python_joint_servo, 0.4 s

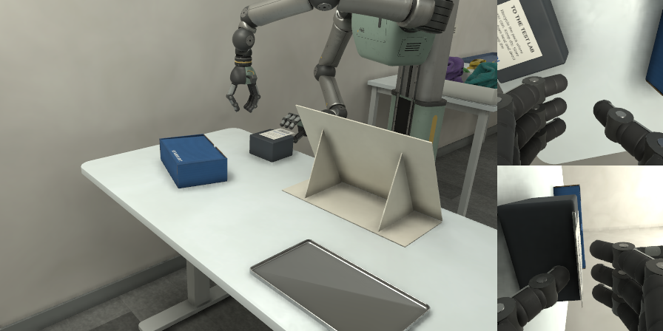R joints 3 34 -81 103 57 5 21, 424 -27 825, 90 43 0, 0 0 100, 19, tips 0 -19 144, 23 18 146, 0 18 146, -23 18 146. L joints 102 -5 -120 62 -68 24 -17, 601 -30 928, 0 1 -100, 100 6 0, 24, tips 0 21 145, 23 -20 147, 0 -20 147, -23 -20 147. Torso joints 745. Base. Camera 1069 1487 1361, -29 -88 -38, -95 30 2
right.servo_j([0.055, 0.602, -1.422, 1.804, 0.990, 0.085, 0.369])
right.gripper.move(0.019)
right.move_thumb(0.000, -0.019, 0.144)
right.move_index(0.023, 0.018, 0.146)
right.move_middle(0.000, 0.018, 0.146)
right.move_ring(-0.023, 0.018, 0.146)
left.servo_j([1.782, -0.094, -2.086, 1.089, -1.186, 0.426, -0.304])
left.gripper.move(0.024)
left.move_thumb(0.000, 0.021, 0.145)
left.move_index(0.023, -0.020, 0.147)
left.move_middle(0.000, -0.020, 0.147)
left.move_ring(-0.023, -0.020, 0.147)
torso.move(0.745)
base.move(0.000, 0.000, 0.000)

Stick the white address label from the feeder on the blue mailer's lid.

right.servo_j([0.069, 0.591, -1.412, 1.793, 0.974, 0.072, 0.377])
right.gripper.move(0.016)
right.move_thumb(0.000, -0.018, 0.145)
right.move_index(0.023, 0.016, 0.147)
right.move_middle(0.000, 0.017, 0.147)
right.move_ring(-0.023, 0.017, 0.147)
left.servo_j([1.783, -0.094, -2.086, 1.090, -1.186, 0.426, -0.303])
left.gripper.move(0.023)
left.move_thumb(0.000, 0.022, 0.145)
